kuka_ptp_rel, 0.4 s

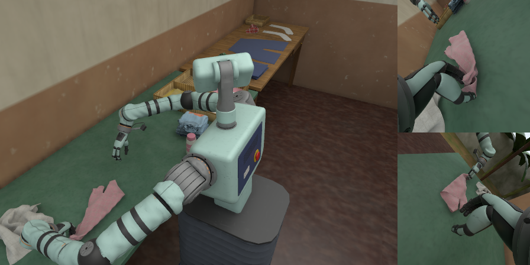R joints 74 30 -64 71 117 -70 -25, 529 16 120, 0 0 -100, -1 100 0, 34, tips 12 16 105, 17 63 106, 3 63 106. L joints 33 66 -37 69 134 -76 -62, 472 412 22, 0 0 -100, -31 95 0, 33, tips 13 -16 104, 17 -62 105, 3 -62 105. Torso joints 257. Base. Camera -249 737 1016, 37 -71 -60, -88 -48 2

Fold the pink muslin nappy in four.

R: GRIP(34.3)
L: PTP_REL {A1 -0.10, A2 0.41, A3 0.12, A4 0.39, A5 0.18, A6 0.03, A7 0.36}
L: GRIP(35.8)
L: SET_thumb({thumb_x 0.2, thumb_y -1.6, thumb_z 0.4})
L: SET_index({index_x 0.0, index_y 2.9, index_z 0.9})
L: SET_middle({middle_x 0.1, middle_y 2.6, middle_z 0.4})
